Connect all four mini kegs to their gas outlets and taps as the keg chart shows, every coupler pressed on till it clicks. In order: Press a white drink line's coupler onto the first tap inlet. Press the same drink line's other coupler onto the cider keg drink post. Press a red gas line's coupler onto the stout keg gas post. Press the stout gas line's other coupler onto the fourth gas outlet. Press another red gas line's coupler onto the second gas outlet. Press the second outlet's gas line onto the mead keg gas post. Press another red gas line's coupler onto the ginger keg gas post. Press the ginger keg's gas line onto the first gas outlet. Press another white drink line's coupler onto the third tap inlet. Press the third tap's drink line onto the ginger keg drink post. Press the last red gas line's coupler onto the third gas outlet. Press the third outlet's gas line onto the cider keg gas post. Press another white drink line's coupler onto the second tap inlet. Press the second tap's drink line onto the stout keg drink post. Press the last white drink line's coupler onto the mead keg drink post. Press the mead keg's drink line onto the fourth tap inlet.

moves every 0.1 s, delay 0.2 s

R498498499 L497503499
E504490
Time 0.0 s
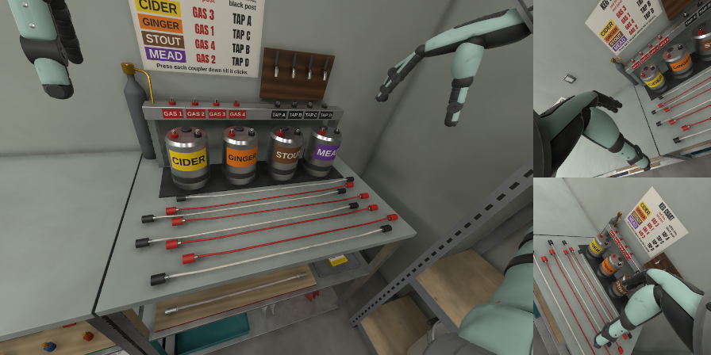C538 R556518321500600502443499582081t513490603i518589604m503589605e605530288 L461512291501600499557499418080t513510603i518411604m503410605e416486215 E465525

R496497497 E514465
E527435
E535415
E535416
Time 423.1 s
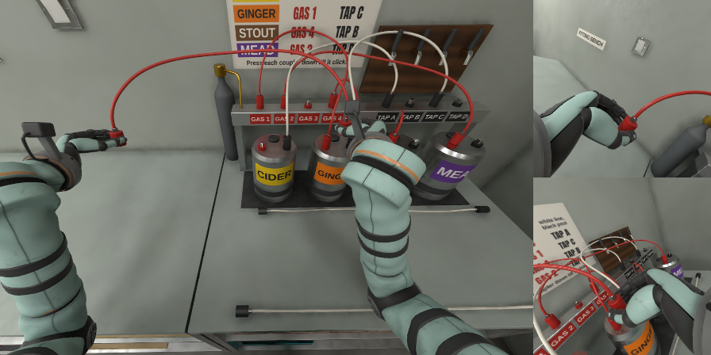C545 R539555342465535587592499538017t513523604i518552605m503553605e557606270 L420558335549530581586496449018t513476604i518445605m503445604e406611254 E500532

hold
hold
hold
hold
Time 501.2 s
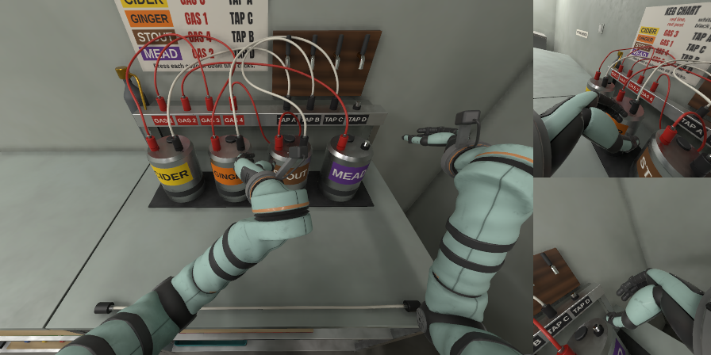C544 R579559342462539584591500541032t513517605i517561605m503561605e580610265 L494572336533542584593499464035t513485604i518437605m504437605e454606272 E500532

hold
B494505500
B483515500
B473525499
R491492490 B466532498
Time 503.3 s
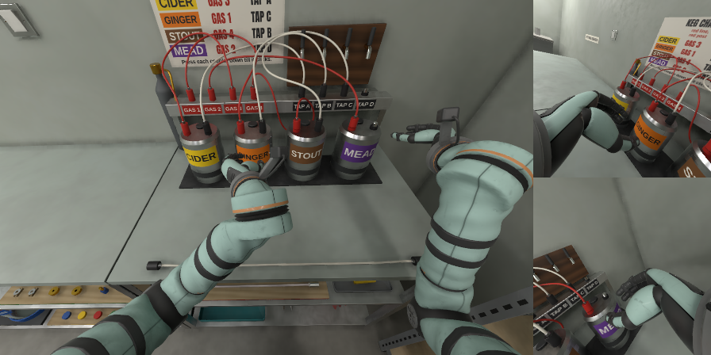C544 R571560343462538584591500541032t513517605i517561605m503561605e568611268 L486572336533542585593499464035t513485604i518437605m504437605e441609273 E500532

R498504494496497496500 L487505499497504504500t500499500i500501500
R499506493495495494500 L484506500495505505500t500495500i500503500m500502500
R499507492495494492500 L481507499495505506500t500501500i500499500m499500500
R499508491494494492500 L479508498495506507500t500501500
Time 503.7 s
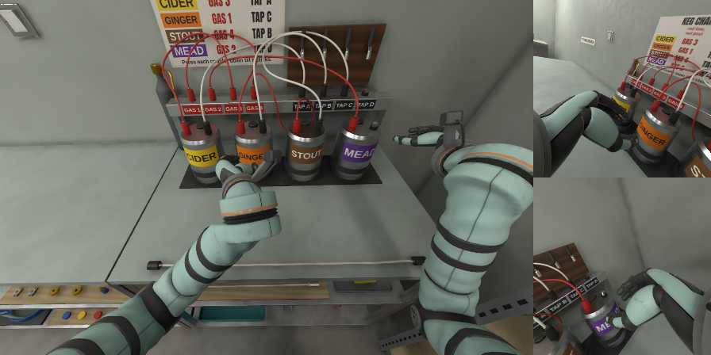C544 R572561340461544581589495545033t513517605i517562605m503562605e571611266 L482573335535547581591504459031t513482605i518439605m504438605e436610272 E500532

R499508492494494492500 L479509497494506507500m500499500
R499508492494494491500 L480510497494506507500
R499510492494494491500 L480510497494506508500
R499511492494494492500 L480510497494506508500
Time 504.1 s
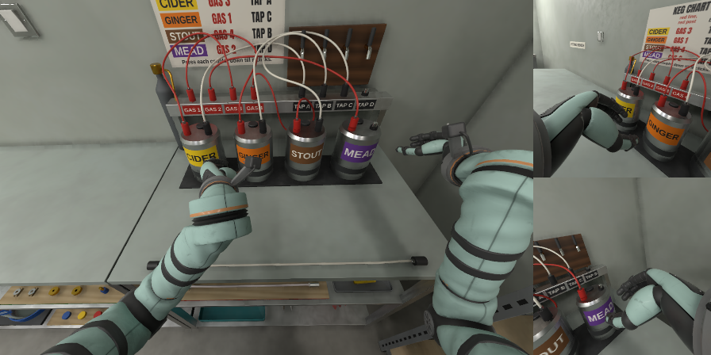C544 R573565336461555574584488554033t513517605i517562605m503562605e576611264 L474577334536558573586511449033t513483605i518438605m503438605e428612270 E500532

R500510491494494492500 L480510497494506507500
R500509491494494492500 L480510497494506507500
R499508492494493492500 L480509497494506507500e507496506
R498510492494493492500 L481510497494506507500
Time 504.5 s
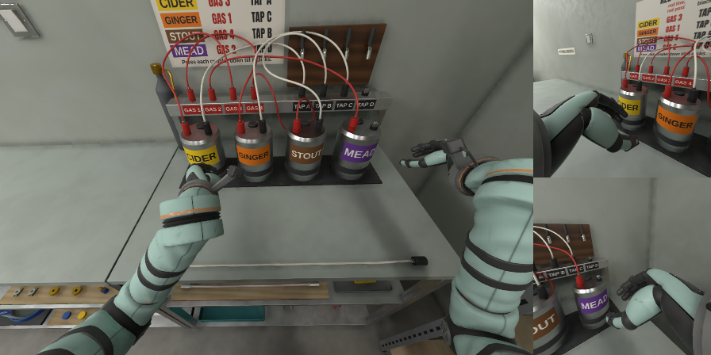C544 R574570332462565565577483562034t513517605i517562605m503562605e582610259 L466580332535568564578516440033t513483605i518438605m504438605e420613268 E500532

R498510492494494492500 L481510497494506507500
R498509492494494492500 L481510497494505507500
R498509491494494492500 L482511497494505507500
R499509491493494492500 L483511498494506507500
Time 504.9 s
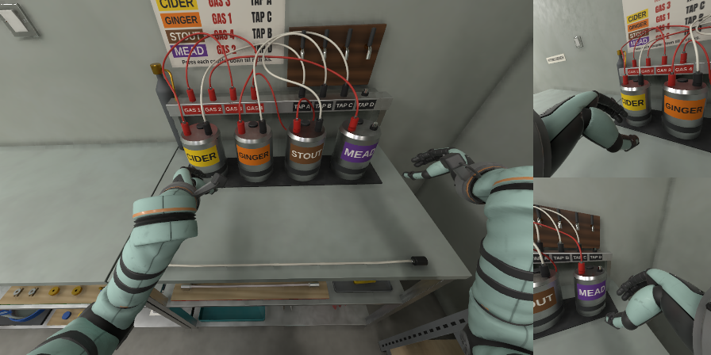C544 R576574328465575556568479570034t513517605i517562605m503562605e587610255 L459584330532577555570519432033t513483605i518438605m504438605e413614265 E500532

R499509491493494492500 L483511499494506507500e509496509
R498509491494494492500 L482512499494506507500
R498509492494493492500 L481512498494506507500
R499510492494493492500 L482512497494506507500
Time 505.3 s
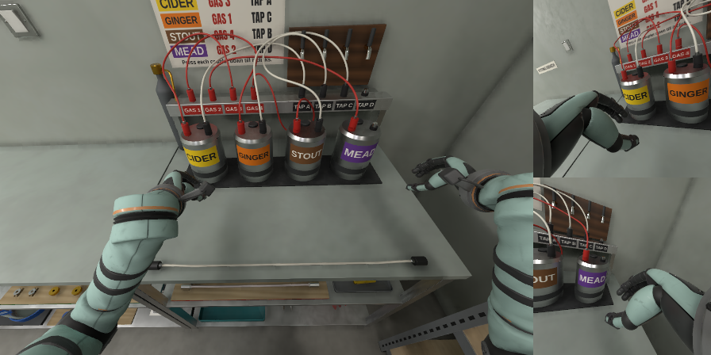C544 R577579324470583547558477578034t513517605i517562605m503562605e592608251 L452588329527585545561521423033t513483605i518438605m504438605e405612263 E500532

R499510492494494492500 L482513496494506507500
R498509493494494492500 L482513496494505507500
R497509493494494492500 L483513496494505507500
R497509492494494492500 L484514496494506507500
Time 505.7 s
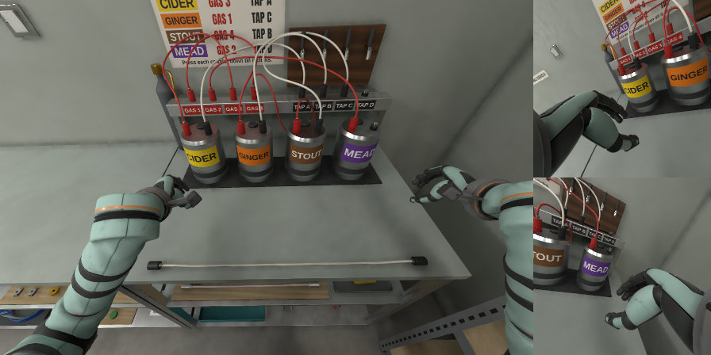C544 R578584320477590537547477585034t513517605i517562605m503562605e596607247 L445591326521591535551520416033t513483605i518438605m504438605e398612260 E500532

R497509492494494492500 L485514495494506507500
R497509492494494492500 L485515493494506507500
R498510492494494492500 L485515492494506507500
R498510493494494492500 L485515492493506506500
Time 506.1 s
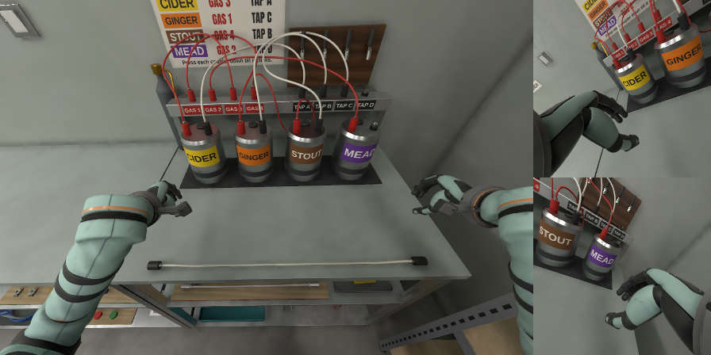C544 R580589316486595528537479591034t513517605i517562605m503562605e600606243 L440595323512596525540519410033t513483605i518438605m504438605e393611256 E500532

R499510493494494492500 L486516492493505506500
R499510493494494492500 L486516492494505507500
R499510493494494492500 L486517491494506507500
R500511492494494492500 L488517491493506506500
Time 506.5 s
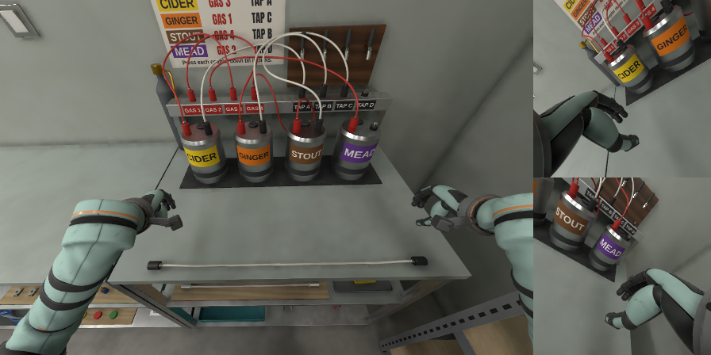C544 R581595313496598519526483595034t513517605i517562605m503562605e602605240 L435599319503599516529515406033t513483605i518438605m504438605e390611253 E500532

R500512493494494492500 L489518491493506505500
R500512494494494492500e496511480 L489519490493506505500
R500512493494494492500 L488519489493506505500
R500513493494494491500 L489519489493506505500e503497512
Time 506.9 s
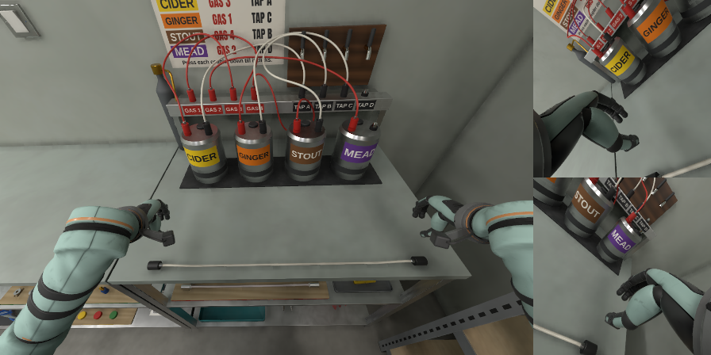C544 R584601309507599511515488598034t513517605i517562605m503562605e602605236 L431603314492599508518509402033t513483605i518438605m504438605e387610249 E500532

R500513493494494492500 L490519489494506505500e495488515
R500512494495494492500 L489519487493506505500e492485516
R499511494495494493500 L489517488493506505500e495487518
R498510495495495494500 L490515490494505504500e498488521
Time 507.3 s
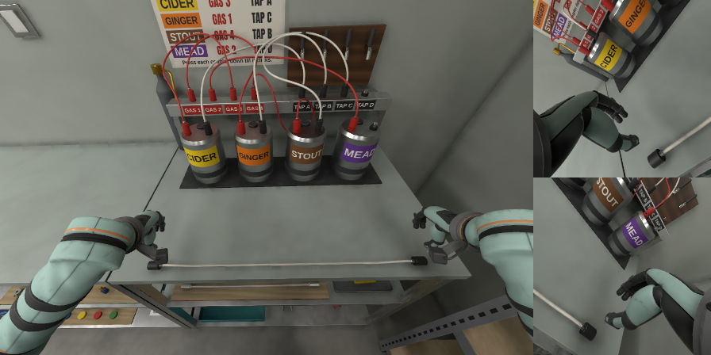C544 R587607306519598505505494600034t513517605i517562605m503562605e602607232 L428608308481598501508502400033t513483605i518438605m504438605e379606245 E500532

R498507497496497496500 L491513493495504503500e500489523
R497504498498498498500 L492512496497503502500e502490524
R496502498499499499500 L492510498
hold
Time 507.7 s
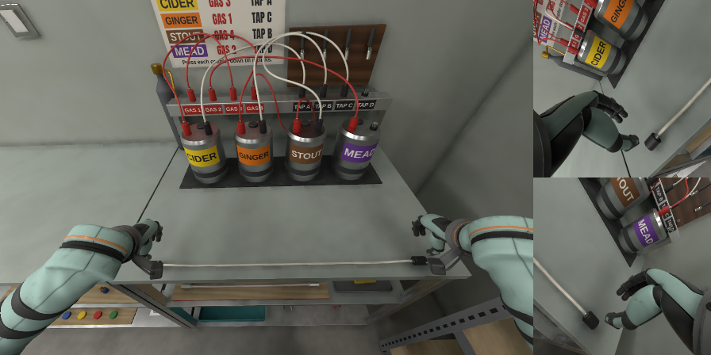C544 R588611304525597501499499600034t513517605i517562605m503562605e602607230 L426610304474597497503498400033t513483605i518438605m504438605e374601244 E500532

hold
L495508501498501499500
hold
L494508500
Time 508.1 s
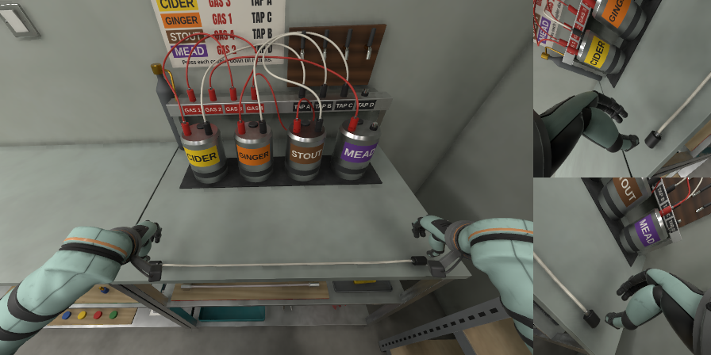C544 R588611304526597501499499600034t513517605i517562605m503562605e602608229 L426610304474597497502497400033t513483605i518438605m504438605e374601244 E500532

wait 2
L494510500
R495500500 L494511500499500499500
L494510500499500498500
hold
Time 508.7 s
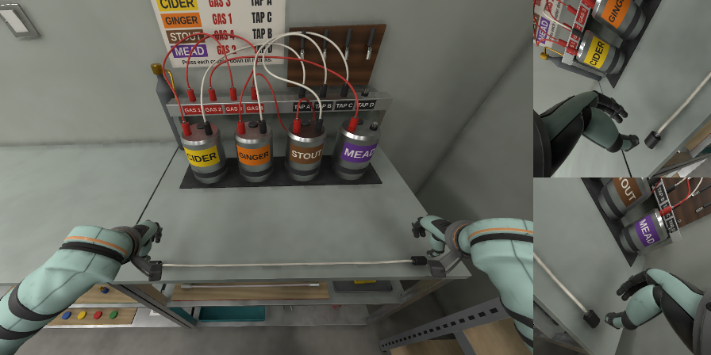C544 R588611304526597501499499600034t513517605i517562605m503562605e602608229 L426610304474597497502497400033t513483605i518438605m504438605e374601244 E500532

R496499500
hold
R496500500 L495510500
R498506499499500499500 L494515500499500497500
R502513498 L492522500
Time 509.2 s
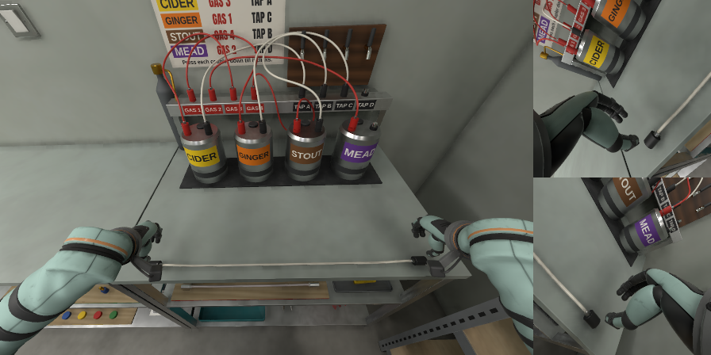C544 R588611304526597501499499600034t513517605i517562605m503562605e602608229 L426611304474597497502498400033t513483605i518438605m504438605e374601243 E500532

R507519497 L489529498500500496500
R510523496499501499500 L487533497
R507519496 L489527498
R503512498 L492519499500500497500
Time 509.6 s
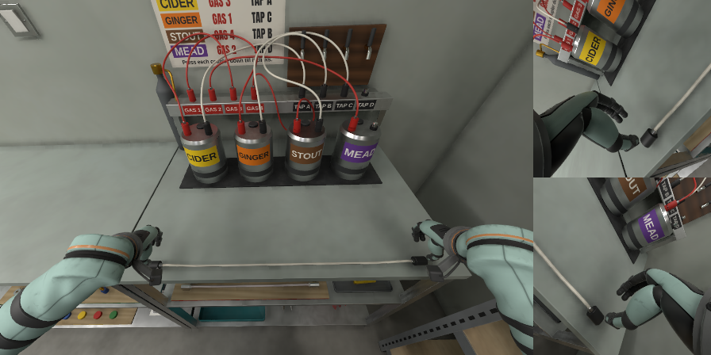C544 R592618303527596500499500600034t513516605i517562605m503562605e599611222 L423618304475597498502498400033t513483605i518438605m504438605e371600235 E500532

R500505500 L495512500
hold
hold
R496500499
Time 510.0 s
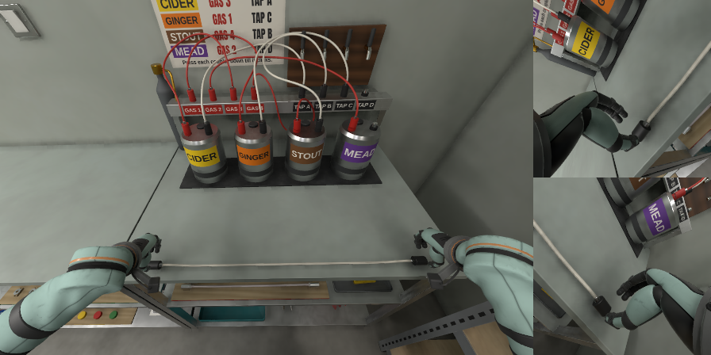C544 R594623303527596500500500600034t513516605i517562605m503562605e598612220 L420623304475597498501498400033t513483605i518438605m504438605e369599233 E500532

hold
R496501500 L499506499
R496504500e499501491 L499508498
R496507500 L498511498
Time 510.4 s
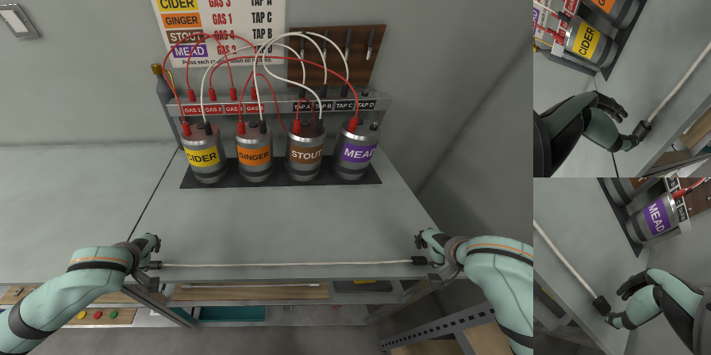C544 R594623303527596500500500600034t513516605i517562605m503562605e598612219 L420623304475597498501498400033t513483605i518438605m504438605e369599233 E500532

R496510500 L498515498
R496513499499499500500 L498518498500499497500
R497515499 L498519498
R497514500 L498517499500500498500
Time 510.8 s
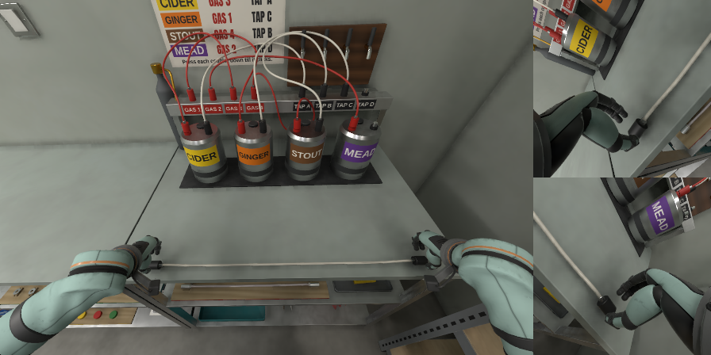C544 R594627303527596500499500600034t513516605i517562605m503562605e595614217 L419627303475597498502498400033t513483605i518438605m504438605e369599231 E500532

R496511500 L498513499
R496507500 L498510499
hold
hold
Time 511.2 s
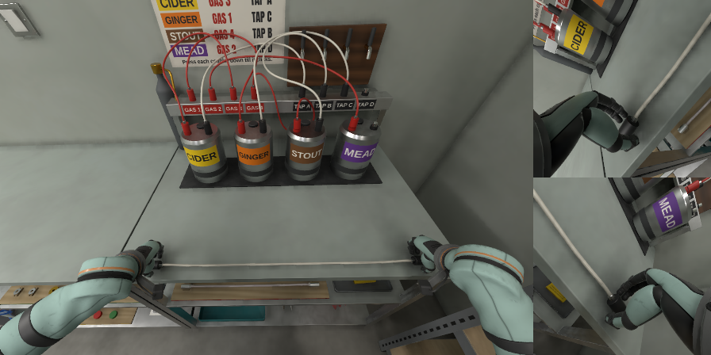C544 R594632303527596500499500600034t513516605i517562605m503562605e593615215 L419631303475597498502499400033t513483605i518438605m504438605e369599229 E500532

L499505500
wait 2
L498505499
hold
R496501500
hold
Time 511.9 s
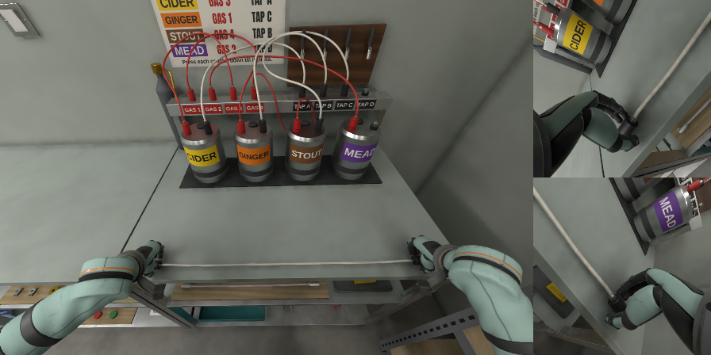C544 R594632303527596500499500600033t513516605i517562605m503562605e593615215 L419631304475597498502499400033t513483605i518438605m504438605e369599229 E500532

R496501500
R496501500
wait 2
Rt500504500i501497500m500496500 L500505499t500496500i500503500m500503500
Rt500505500i500495500m500495500 Lt500495500i500505500m500505500
Rt500505500m500495500 L500505500t500495500m500505500
Rt500505500i500495500m500495500 L499505500t500495500i500505500m500505500
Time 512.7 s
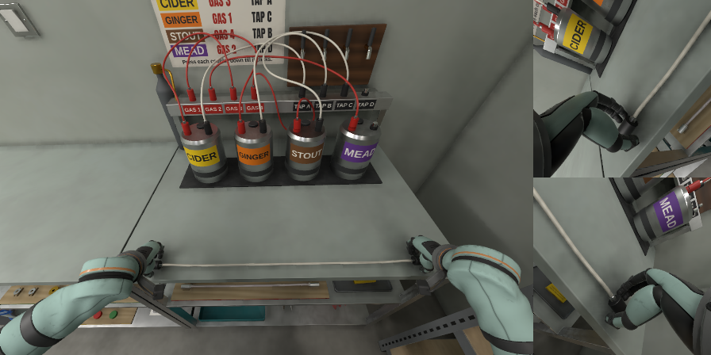C544 R594632303527596500499500600030t513518605i518561605m503561605e593616216 L419631303475597498502499400030t513482605i518439605m504439605e369600230 E500532

Rt500504500i500495500m500495500 Lt500496500i500505500m500505500
Rt500504500i500495500m500495500 Lt500496500i500505500m500505500
Rt500499500i500495500m500500499 Lt500499500i500501500m500501500
Rt500503499i500498499m500498499 Lt500493498i500503499m500501499
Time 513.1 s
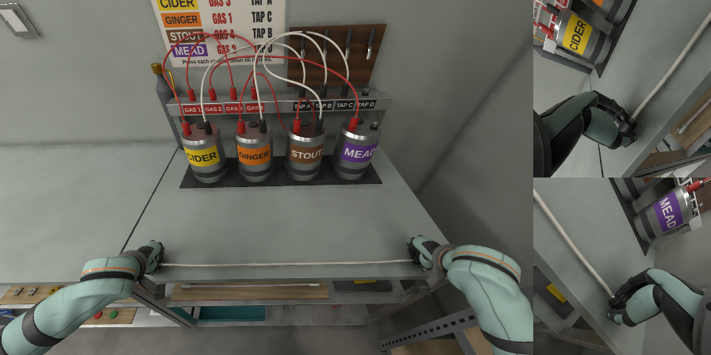C544 R594632303527596500499500600021t513523605i517556605m503555606e593616216 L420631304475597498502499400020t513477605i518445605m504445605e369600230 E500532

R498501499t501510497i500495498m500497498 Lt501486496i499507497m500503498
Rt501517495i500492497m500495498 Lt501483495i499510497m500505498
Rt501518494i500491497m500494498 Lt501485495
Rt501514496i500492498m500495499 Lt501484495i500510497m500506498
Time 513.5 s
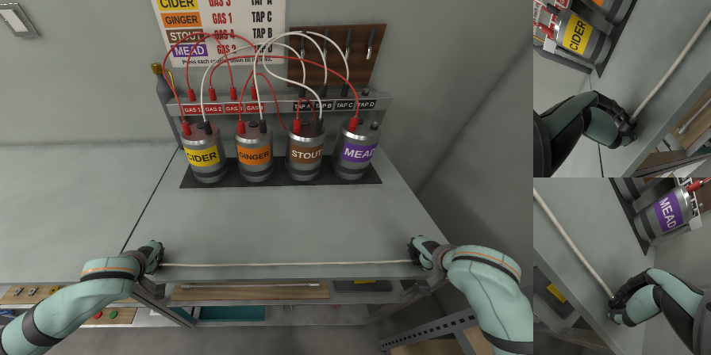C544 R594632303527596500499500600019t513523604i517554605m503554605e593615215 L420632304475597498502498400018t513476604i518445605m504445605e369600230 E500532

Rt500511497i500494498m500496499 Lt501485495i500511497
hold
R496500501 L498504500
R495497503500500501500t500510498 L499500503500499498500
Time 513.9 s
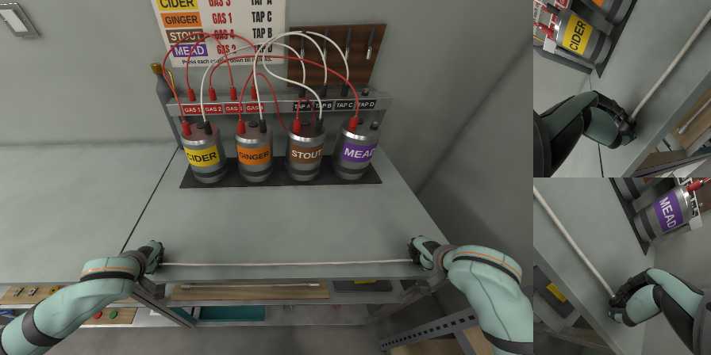C544 R594632303527596500499500600018t513524604i518554605m503554605e593616215 L420631304475597498502499400017t513475604i518446605m503445605e369600230 E500532

R494492506501501502500 L500496507500498497500t501486496i499509497
R493486511502502503500i499494499 L501491512501498496500
R490481516502502503500i499495499 L502487515502497495500t501487496
R488479518502503504500 L502486517503497494500m500505499
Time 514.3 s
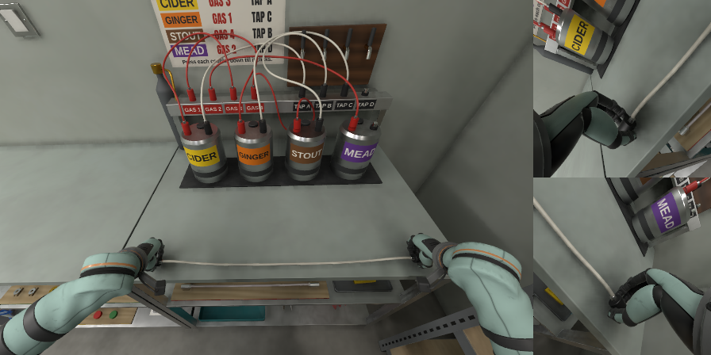C544 R593629305525597501501499600018t513524605i518554605m503554605e593615220 L420629306476597498503499400017t513476604i518446605m503445605e371601233 E500532

R488479518503503506500t501510497 L502486517503496494500
R489480516504504507500 L502486516504495493500
R491480514505505507500 L502487516505494493500
R492482512506506508500 L502488515505494492500
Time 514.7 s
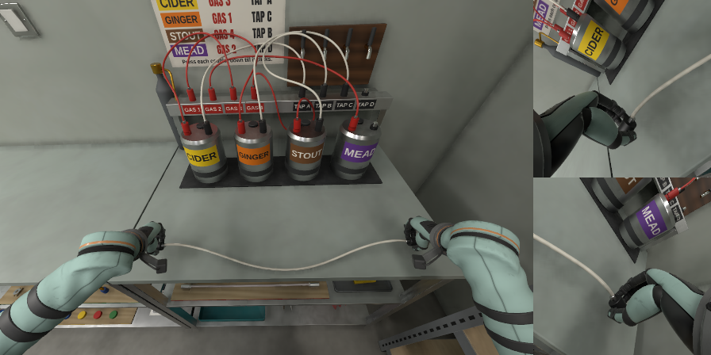C544 R589620313518598505506494600018t513524605i517554605m503554605e593615231 L423620314484599502508503400017t513476604i518446605m503446605e374602239 E500532

R491484511506506508500e497501504 L503489514505494492500
R491483511505506508500 L503490513505494492500
R492483511505505508500 L503489513505494492500
R492484510505505508500 L503490512505494491500
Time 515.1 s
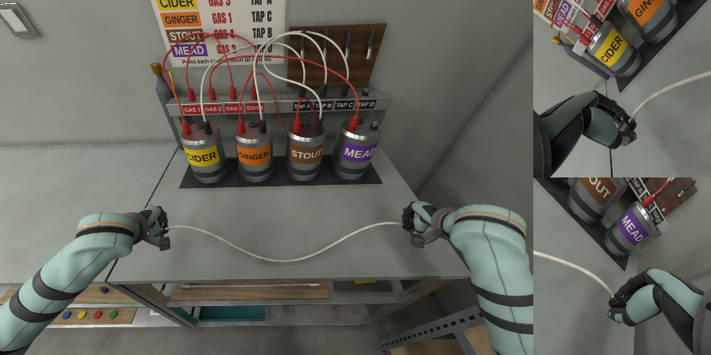C544 R586612319507599512516487598018t513524604i517554605m503554605e591615238 L426613321494599509518510402017t513476604i518446605m503446605e378604244 E500532

R492485508505506508500 L504491511505494491500
R492485508505506507500 L503491511505494492500
R492485509505506507500 L501490512506494492500
R491486510505506508500 L501492510506495492500
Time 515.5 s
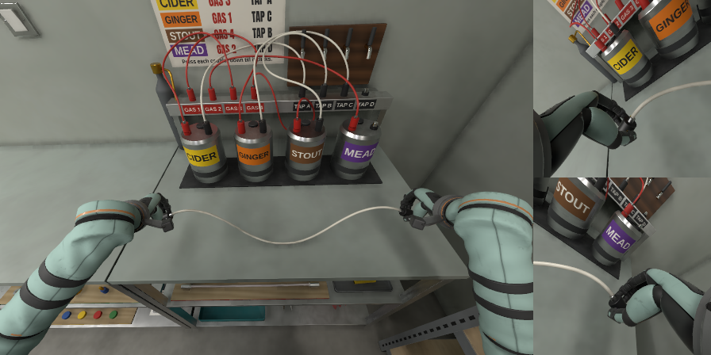C544 R584605324496598521527481594018t513524604i517554605m503554605e588615243 L429606326505598517528515405017t513476604i518446605m503446605e382606249 E500532

R491486510506505508500 L501493509505495492500
R491486508506505508500 L500493509505494492500
R491486507505506508500 L500493508505494492500e524504524
R490486507505506507500 L499493507505494492500
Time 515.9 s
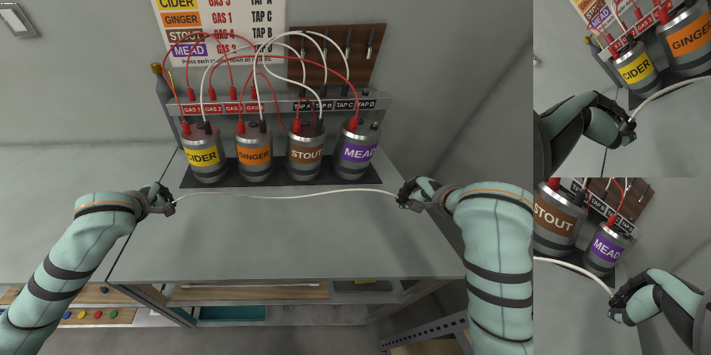C544 R581598329486594530538477590018t513524604i517554605m503554605e585615248 L431601331515595526538519410017t513476604i518446605m503446605e385607251 E500532

R489487507505506507500 L497492506505494491500
R489487508505505508500 L496492505506494491500
R490488507505505508500 L495492506506495492500
R490488507505506508500t500509497m501497499 L496493506505495492500
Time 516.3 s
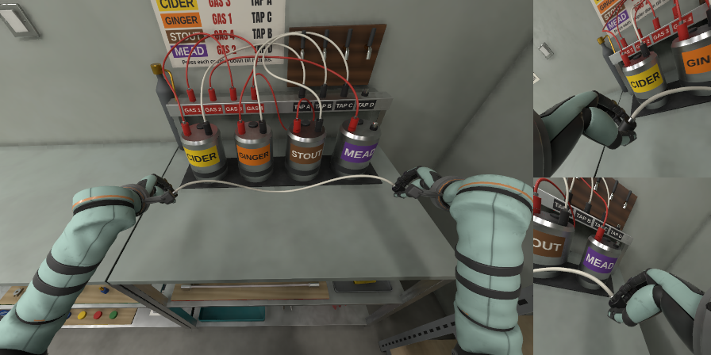C544 R577592333479589539549475584018t513524604i517554605m503554605e580615253 L432596335524590536549521415017t513476604i518446605m503446605e387608252 E500532

R489487507506506508500 L496493505505494492500
R488488506506506507500 L495494504505494492500
R487489506505505507500 L494494504505494492500
R486489506505505508500 L494494504505494492500
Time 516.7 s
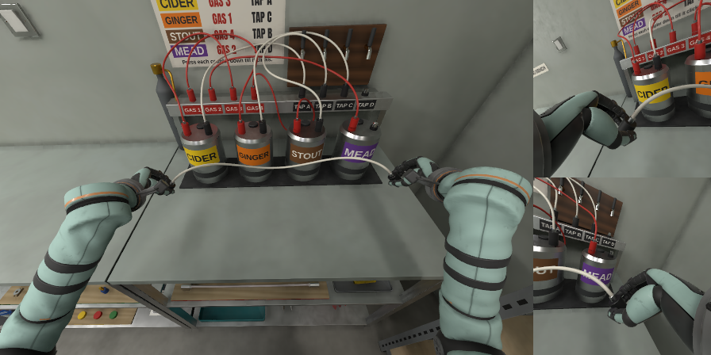C544 R574586336472582549559474576018t513524604i517554605m504554605e575616257 L431590337530584546558522422017t513476604i518446605m503446605e389610253 E500532

R486491505505506508500 L495494505505494492500
R486490505505506508500 L495494505505495492500e522502521
R486490505505506507500 L495494504506495492500
R486490505506506507500 L495494504506494492500
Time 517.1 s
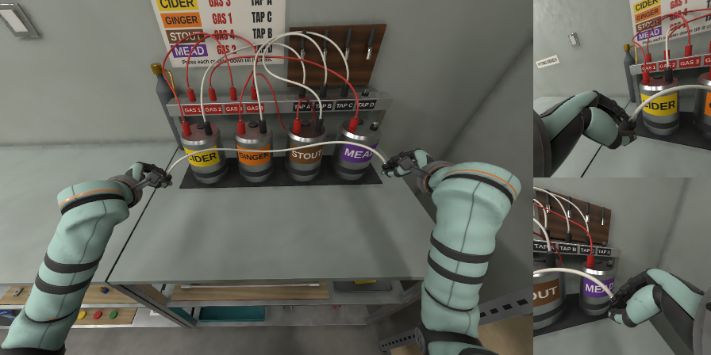C544 R569581339467574558569477569018t513524604i517554605m504554605e568616261 L430586340536576555567520429017t513476604i518446605m503446605e391611253 E500532

R487490505506506508500 L494494504505494492500
R487490505505505508500 L494494504505494492500
R485490505505505507500 L495494503505494492500
R484490504505506507500 L495494503505494492500
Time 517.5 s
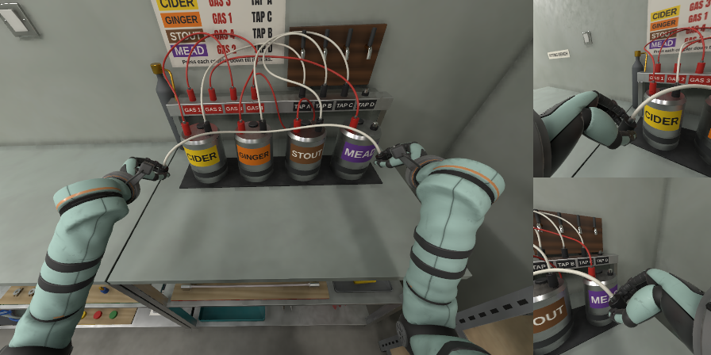C544 R564575342464564568577480560018t513524604i517554605m504554605e560616264 L429581342539566564575517437017t513476604i518446605m503446605e394612254 E500532

R484490503506506508500e506500498 L495495503505495492500
R483490502506506508500e514499498 L495495502506495492500t500487496i500508498m501505498
R483490502505506508500e517499498 L495495501506494492500
R483490502505505508500e515498499 L494496501505494492500
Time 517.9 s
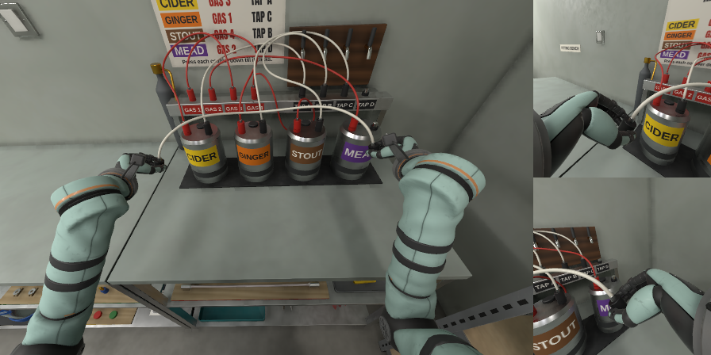C544 R558570344464554576585485551018t512524604i517554605m504554605e556615266 L428577343540556573582513445017t513476604i518446605m503446605e397614255 E500532

R482491502505505507500 L493496502505494492500
R481491502505505507500e509500499 L493497501505494492500e524501517
R482491503505506508500e515498500 L493497500505494492500
R484493503505505507500 L494498500505495493500
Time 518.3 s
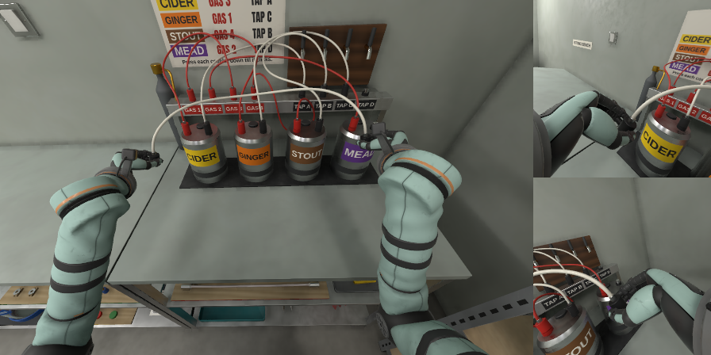C544 R551564345465543583590491543018t512524604i517554605m504554605e553613268 L426573344539544581588507453017t512476604i518446605m504446605e400615255 E500532

R487495502504504506500e513500498 L495499500504496494500
R489497501503503504500e517500499 L495500500503497495500
R492498501502502502500 L496501500502498497500
R495500501e519502496 L497502500
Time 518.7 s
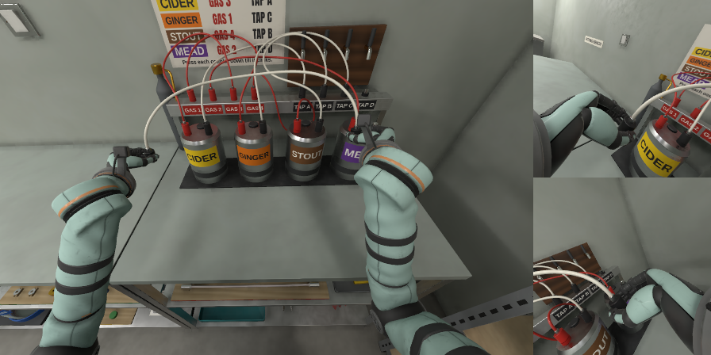C544 R546560347467533589594498535018t512524604i517554605m504554605e552612271 L425571344537535586592501460017t512476604i518446605m504445605e402617255 E500532

hold
hold
hold
hold
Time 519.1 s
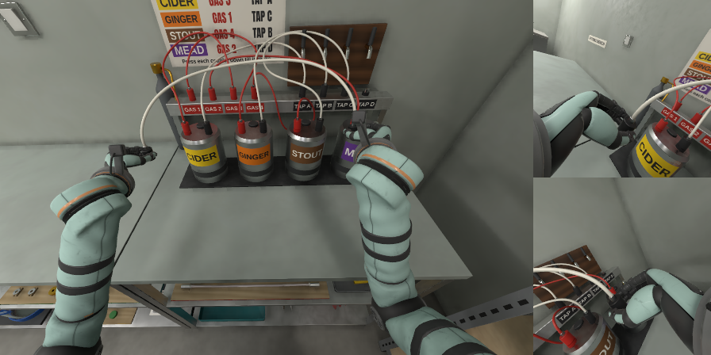C544 R544559347468532589594499534018t512524604i517554605m504554605e552611271 L425570344537533587592500461017t512476604i518446605m504445605e403617254 E500532

R498502501 L497504501
R498503501 Lt502487496
hold
hold
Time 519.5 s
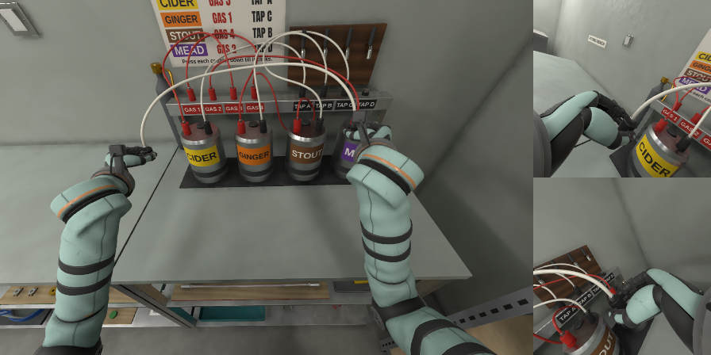C544 R544560347468532589594498534018t512524604i517554605m504554605e552611271 L425570344537533587592500461017t512476604i518446605m504445605e403617254 E500532

hold
hold
B502497500
B507488500
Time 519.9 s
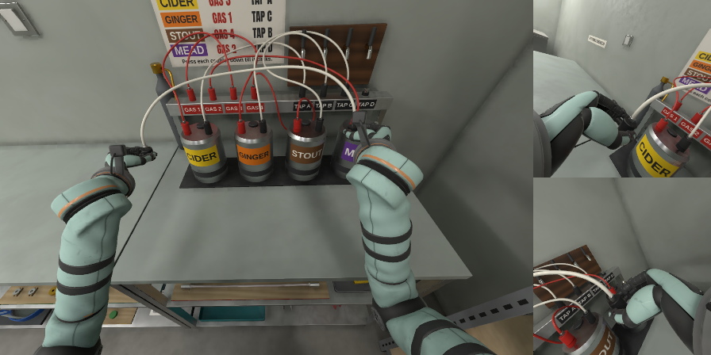C544 R545560347468532589594498534018t512524604i517554605m504554605e552611271 L425570344537533587592500461017t513476604i518446605m504446605e403617254 E500532

B513477500
R503505503499500501500 B520466500
B525457500
B528451500
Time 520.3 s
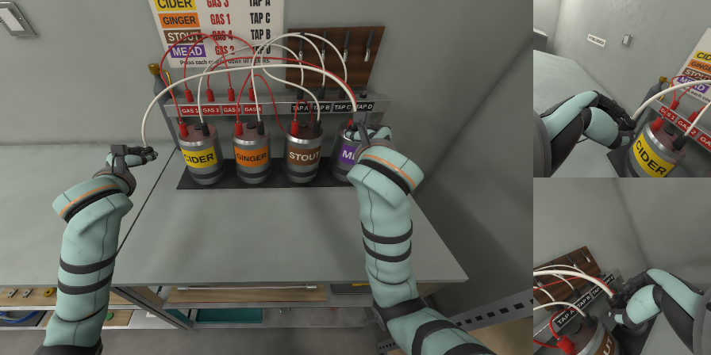C544 R546560347468532589594498534018t512524604i517554605m504554605e557612273 L426571344537533587592499461017t513476604i518446605m504446605e407617257 E500532

Rt502509498i500494498 L497503500 B529449500
R502498498 B529453500
B526457500
B522462499
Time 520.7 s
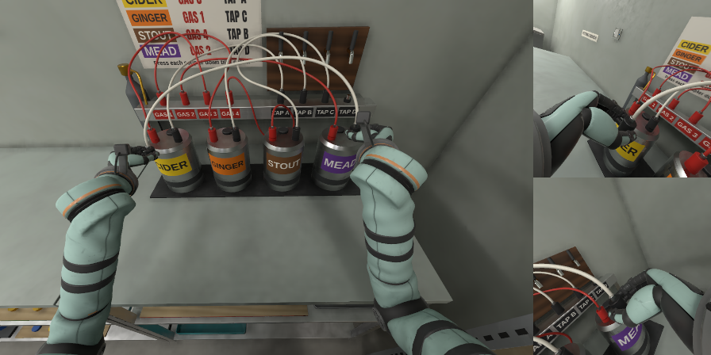C544 R550559347468533589594497535018t513524604i517554605m504554605e568611271 L430572344537533587592498461017t513476604i518446605m504446605e419615258 E500532

B516471499
B509483500
hold
L492499496
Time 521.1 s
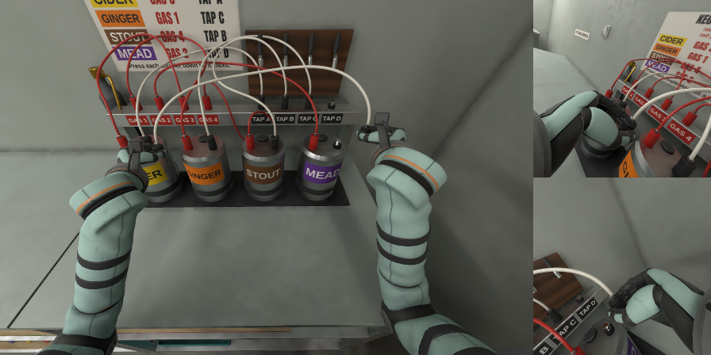C545 R553560347467532589594500534018t513524604i517554605m504554605e563611269 L433570344537534587592500461017t513476604i518446605m504446605e414615257 E500532

hold
hold
hold
hold
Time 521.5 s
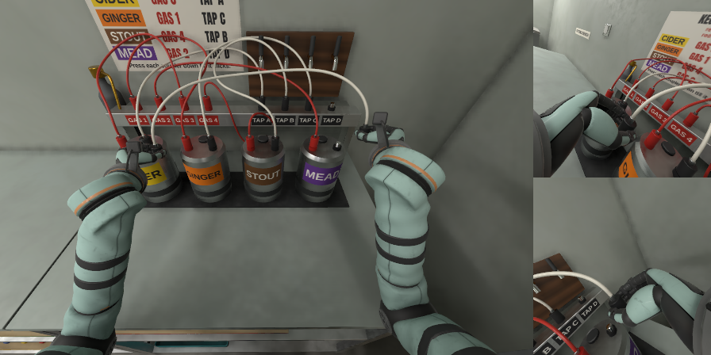C544 R554559347468532589594499534018t513524604i517554605m504554605e567611270 L434571344537533587592499461017t513476604i518446605m504446605e418615259 E500532

hold
hold
hold
Lt503487496i499508497
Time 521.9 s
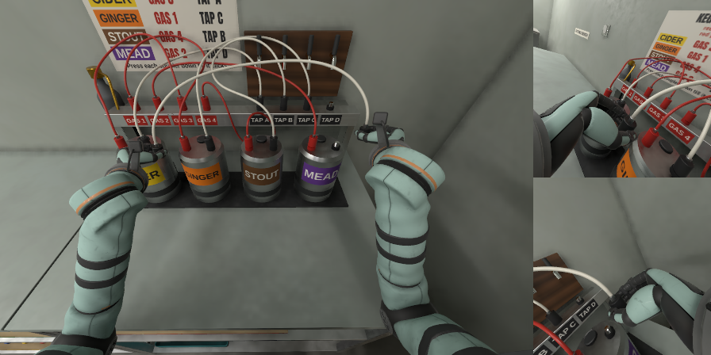C544 R553560347468532589594499534018t513524604i517554605m504554605e566611269 L433571344537533587592499461017t513476604i518446605m504446605e417615258 E500532

hold
hold
hold
hold
